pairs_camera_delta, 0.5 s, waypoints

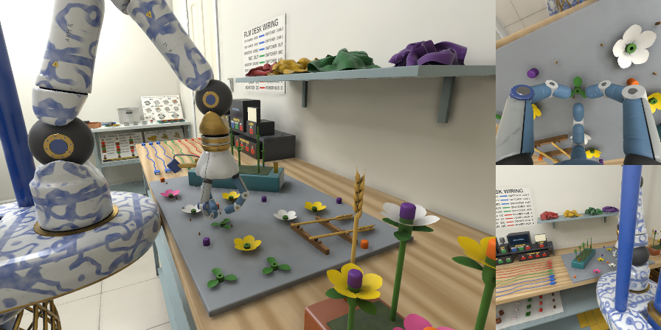R -65 109 642, 1 96 27, 42 -25 87, 25, tips 0 -21 132, 17 10 133, -18 10 132. Base. Camera 323, -3 -96 -28

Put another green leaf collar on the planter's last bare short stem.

position x=+0 y=+7 z=+2 rotation rx=-0.1 ry=+0.2 rz=-0.2 thumb thumb_x=+0 thumb_y=+1 thumb_z=+0 index index_x=+0 index_y=+0 index_z=+0 middle middle_x=+0 middle_y=+0 middle_z=+0 | base forward=+0 left=+0 turn_left=+0.0
